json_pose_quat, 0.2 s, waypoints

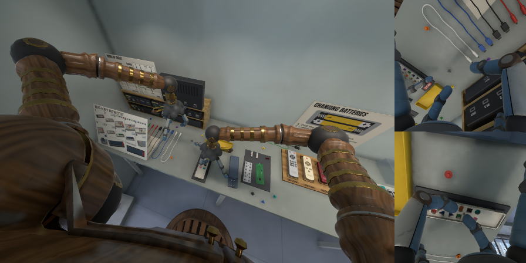R 496 86 50, 0 0 -100, -85 52 0, 21, tips 0 -20 163, 146 0 158, 0 20 162, -146 0 157. L 602 358 189, -1 0 -100, 1 100 0, 60, tips 0 40 171, 146 0 158, 0 -40 171, -147 0 157. Base. Head 20 52. Camera 107 29 838, 58 21 -79, 34 -94 0
{"right": {"position": [0.496, 0.086, 0.050], "rotation": [0.001, -0.488, 0.873, -0.002], "gripper": 0.021, "thumb": [0.000, -0.020, 0.163], "index": [0.146, 0.000, 0.158], "middle": [0.000, 0.020, 0.162], "ring": [-0.146, 0.000, 0.157]}, "left": {"position": [0.602, 0.358, 0.189], "rotation": [0.005, -0.007, -1.000, -0.001], "gripper": 0.060, "thumb": [0.000, 0.040, 0.171], "index": [0.146, 0.000, 0.158], "middle": [0.000, -0.040, 0.171], "ring": [-0.147, 0.000, 0.157]}, "base": [0.000, 0.000, 0.000], "head": [0.349, 0.900]}

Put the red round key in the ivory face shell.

{"right": {"position": [0.515, 0.059, 0.049], "rotation": [0.000, -0.365, 0.931, -0.002], "gripper": 0.022, "ring": [-0.146, 0.000, 0.158]}, "left": {"position": [0.605, 0.358, 0.190], "rotation": [0.000, 0.001, -1.000, -0.001], "index": [0.146, 0.000, 0.157], "middle": [0.000, -0.039, 0.171], "ring": [-0.158, 0.000, 0.142]}, "head": [0.347, 0.900]}
